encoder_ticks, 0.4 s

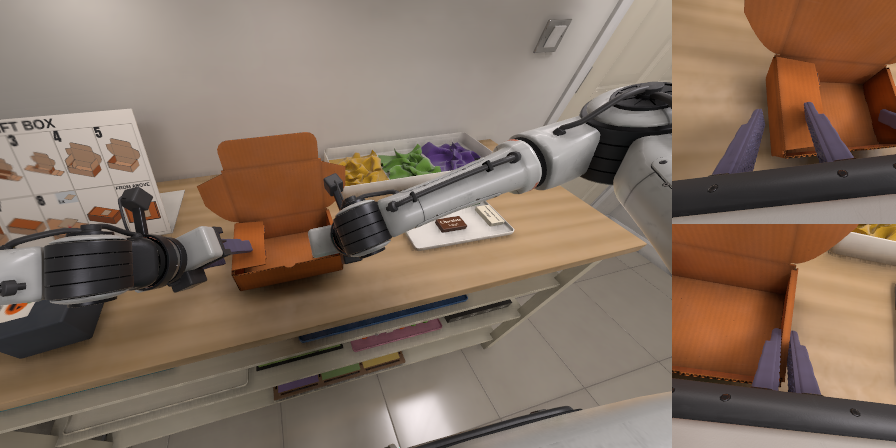R joints 97 29 -114 119 47 -73 99, 508 -97 893, 60 0 -80, 4 -100 3, 9. L joints 102 49 -116 129 43 -54 108, 498 123 928, 61 -26 -75, 4 -93 36, 54. Torso joints 354. Base. Camera 149 -17 1325, 69 -15 -71, -22 -98 0
3156,2381,755,3400,2583,1217,3177,9,3211,2611,726,3513,2537,1439,3280,54,354,0,0,2048

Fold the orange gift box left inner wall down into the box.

3154,2374,753,3394,2583,1215,3176,0,3229,2414,705,3447,2607,1251,3259,35,355,0,0,2048
